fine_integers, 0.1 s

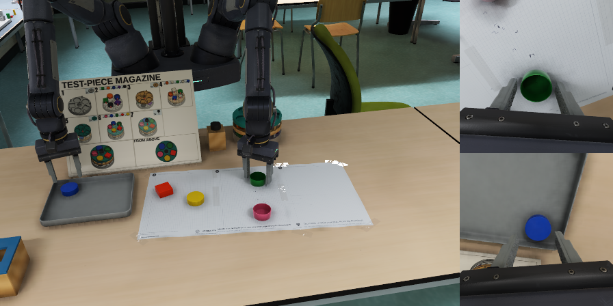R 472 -379 61, 0 0 -100, 16 -99 0, 58. L 574 169 22, 0 0 -100, -65 -76 0, 61. Base. Camera 1516 -111 722, -83 17 -53, 22 97 -3
47171,-37915,6088,-31314,-2454,-49,5805,57384,16920,2181,-29454,10835,9,6067,0,0,0

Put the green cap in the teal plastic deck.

47175,-37904,6089,-31327,-2425,-70,5805,57387,16913,2194,-29452,10833,29,5667,-2,-5,6
